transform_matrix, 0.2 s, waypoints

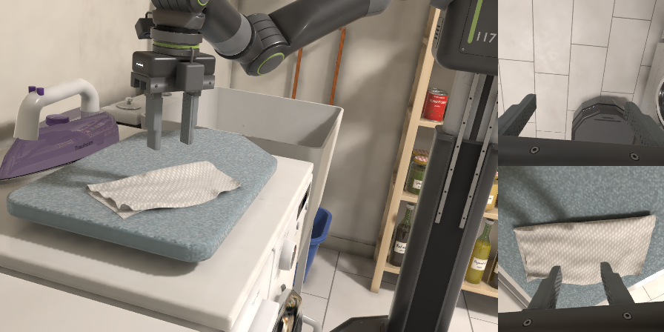R 558 -518 126, 0 0 -100, -88 48 0, 48. L 641 234 82, 0 0 -100, 0 -100 0, 110. Camera 1178 -245 334, -92 -22 -33, -28 95 11
right matrix: -0.482 -0.876 -0.003 0.558 -0.876 0.482 0.003 -0.518 -0.001 0.004 -1.000 0.126; gripper: 0.048
left matrix: 1.000 0.000 -0.002 0.641 0.000 -1.000 0.002 0.234 -0.002 -0.002 -1.000 0.082; gripper: 0.110

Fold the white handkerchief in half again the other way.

right matrix: -0.482 -0.876 -0.003 0.556 -0.876 0.482 0.000 -0.517 0.002 0.003 -1.000 0.113
left matrix: 1.000 0.001 -0.001 0.640 0.001 -1.000 0.002 0.234 -0.001 -0.002 -1.000 0.082
